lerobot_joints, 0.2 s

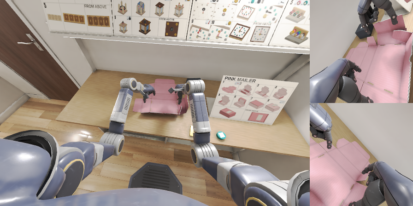R joints -10 32 -3 83 3 -78 -2, 584 -82 912, 0 0 -100, 97 26 0, 57, tips 17 -2 124, 15 97 125, 6 43 74, -10 40 66, -21 39 59. L joints 5 30 -9 79 26 -75 -34, 580 114 880, 4 -3 -100, -78 62 -5, 53, tips 15 0 126, 15 -93 127, 6 -44 73, -10 -40 65, -21 -40 59. Torso joints 620. Base. Camera 107 10 1472, 59 8 -81, 14 -99 0
{"right_j1.pos": -10.0, "right_j2.pos": 31.9, "right_j3.pos": -2.7, "right_j4.pos": 83.4, "right_j5.pos": 2.9, "right_j6.pos": -78.1, "right_j7.pos": -2.0, "right_grip.pos": 59, "right_thumb_x.pos": 17.3, "right_thumb_y.pos": -2.0, "right_thumb_z.pos": 124.5, "right_index_x.pos": 15.2, "right_index_y.pos": 96.5, "right_index_z.pos": 125.4, "right_middle_x.pos": 6.3, "right_middle_y.pos": 43.2, "right_middle_z.pos": 73.8, "right_ring_x.pos": -9.7, "right_ring_y.pos": 40.1, "right_ring_z.pos": 66.2, "right_little_x.pos": -21.5, "right_little_y.pos": 39.2, "right_little_z.pos": 59.4, "left_j1.pos": 4.6, "left_j2.pos": 29.9, "left_j3.pos": -8.6, "left_j4.pos": 78.7, "left_j5.pos": 26.2, "left_j6.pos": -74.7, "left_j7.pos": -33.8, "left_grip.pos": 55, "left_thumb_x.pos": 15.3, "left_thumb_y.pos": -0.2, "left_thumb_z.pos": 125.7, "left_index_x.pos": 15.2, "left_index_y.pos": -92.9, "left_index_z.pos": 126.9, "left_middle_x.pos": 6.2, "left_middle_y.pos": -43.8, "left_middle_z.pos": 73.0, "left_ring_x.pos": -9.6, "left_ring_y.pos": -40.0, "left_ring_z.pos": 65.3, "left_little_x.pos": -21.2, "left_little_y.pos": -39.6, "left_little_z.pos": 59.0, "t1.pos": 619.5, "forward.pos": 0.0, "left.pos": 0.0, "turn_left.pos": 0.0}

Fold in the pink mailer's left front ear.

{"right_j1.pos": -7.3, "right_j2.pos": 33.8, "right_j3.pos": -3.8, "right_j4.pos": 80.0, "right_j5.pos": 15.8, "right_j6.pos": -79.0, "right_j7.pos": -20.9, "right_grip.pos": 68, "right_thumb_x.pos": 15.1, "right_thumb_y.pos": -8.6, "right_thumb_z.pos": 124.0, "right_index_x.pos": 15.2, "right_index_y.pos": 102.3, "right_index_z.pos": 124.9, "right_middle_x.pos": 6.3, "right_middle_y.pos": 43.9, "right_middle_z.pos": 73.2, "right_ring_x.pos": -9.8, "right_ring_y.pos": 40.1, "right_ring_z.pos": 65.7, "right_little_x.pos": -21.1, "right_little_y.pos": 39.0, "right_little_z.pos": 58.9, "left_j1.pos": 3.6, "left_j2.pos": 22.0, "left_j3.pos": -8.2, "left_j4.pos": 89.3, "left_j5.pos": 18.3, "left_j6.pos": -73.6, "left_j7.pos": -22.5, "left_grip.pos": 57, "left_thumb_x.pos": 15.3, "left_thumb_y.pos": 0.7, "left_thumb_z.pos": 124.3, "left_index_x.pos": 15.2, "left_index_y.pos": -94.4, "left_index_z.pos": 125.8, "left_middle_x.pos": 6.2, "left_middle_y.pos": -43.8, "left_middle_z.pos": 74.7, "left_ring_x.pos": -10.5, "left_ring_y.pos": -40.0, "left_ring_z.pos": 66.3, "left_little_x.pos": -21.2, "left_little_y.pos": -39.5, "left_little_z.pos": 58.9, "t1.pos": 619.5, "forward.pos": 0.0, "left.pos": -0.1, "turn_left.pos": 0.0}
